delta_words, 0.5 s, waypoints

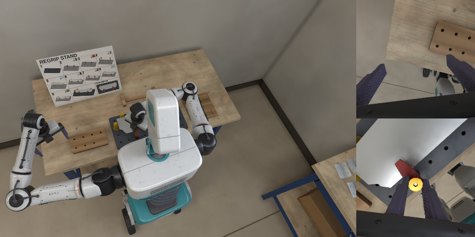R -50 1257 586, -1 100 0, 87 1 -49, 27. L -444 1159 446, 0 100 1, 71 0 70, 128. Base. Camera 1328, 13 87 48, 99 -15 0

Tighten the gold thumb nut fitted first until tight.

R right 0 cw 12 close 5 L right 0 B500500500
